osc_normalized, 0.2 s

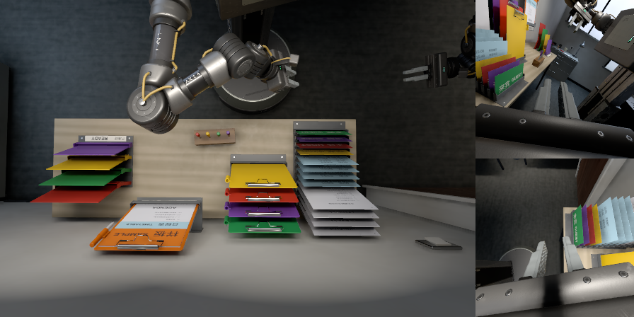R 380 -9 1165, 18 63 -75, 98 -7 17, 28. L 445 407 1049, -9 -99 -7, -96 7 26, 14. Base. Camera 609 -237 2106, -4 0 -100, 26 97 -1

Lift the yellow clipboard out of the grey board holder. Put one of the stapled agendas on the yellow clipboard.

[0.001, 0.002, 0.000, 0.000, 0.000, 0.000, 0.49, 0.003, -0.002, 0.000, 0.000, 0.000, 0.000, 0.75, 0.005, 0.000, -0.066]
